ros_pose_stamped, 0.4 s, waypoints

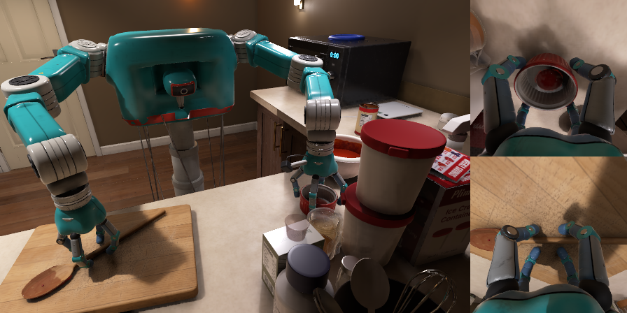R 613 -279 37, 0 0 -100, 26 97 0, 44, tips 0 -29 123, 29 0 123, 0 29 123, -29 0 123. L 625 239 35, 8 2 -100, -70 -71 -7, 89, tips 0 49 123, 51 0 123, 0 -53 123, -48 0 123. Camera 1084 -129 464, -83 28 -48, 33 94 -3
right_pose: {position: {x: 0.6131, y: -0.2787, z: 0.0372}, orientation: {x: -0.132, y: -0.991, z: 0.000, w: 0.000}}
right_gripper: {position: 0.0444}
right_thumb: {thumb_x: 0.0000, thumb_y: -0.0286, thumb_z: 0.1231}
right_index: {index_x: 0.0290, index_y: 0.0000, index_z: 0.1233}
right_middle: {middle_x: 0.0000, middle_y: 0.0292, middle_z: 0.1234}
right_ring: {ring_x: -0.0286, ring_y: 0.0000, ring_z: 0.1230}
left_pose: {position: {x: 0.6251, y: 0.2388, z: 0.0347}, orientation: {x: -0.923, y: 0.382, z: -0.035, w: 0.026}}
left_gripper: {position: 0.0891}
left_thumb: {thumb_x: 0.0000, thumb_y: 0.0494, thumb_z: 0.1234}
left_index: {index_x: 0.0513, index_y: 0.0000, index_z: 0.1229}
left_middle: {middle_x: 0.0000, middle_y: -0.0531, middle_z: 0.1229}
left_ring: {ring_x: -0.0478, ring_y: 0.0000, ring_z: 0.1235}

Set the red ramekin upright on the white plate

right_gripper: {position: 0.0439}
right_thumb: {thumb_x: 0.0000, thumb_y: -0.0291, thumb_z: 0.1236}
right_index: {index_x: 0.0295, index_y: 0.0000, index_z: 0.1236}
right_middle: {middle_x: 0.0000, middle_y: 0.0289, middle_z: 0.1233}
right_ring: {ring_x: -0.0283, ring_y: 0.0000, ring_z: 0.1229}
left_pose: {position: {x: 0.6252, y: 0.2390, z: 0.0349}, orientation: {x: -0.923, y: 0.382, z: -0.035, w: 0.026}}
left_gripper: {position: 0.0854}
left_thumb: {thumb_x: 0.0000, thumb_y: 0.0452, thumb_z: 0.1224}
left_index: {index_x: 0.0500, index_y: 0.0000, index_z: 0.1230}
left_middle: {middle_x: 0.0000, middle_y: -0.0532, middle_z: 0.1229}
left_ring: {ring_x: -0.0489, ring_y: 0.0000, ring_z: 0.1227}
